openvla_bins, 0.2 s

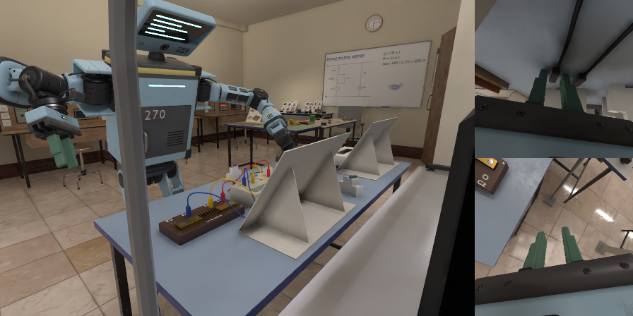R -399 10 592, 37 92 -14, -5 -13 -99, 26. L 338 51 1336, 56 75 36, -30 -22 93, 22. Base. Camera 390, -1 -97 -24

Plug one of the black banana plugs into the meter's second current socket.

128 128 128 128 128 128 60 128 128 128 128 128 128 0 128 128 128
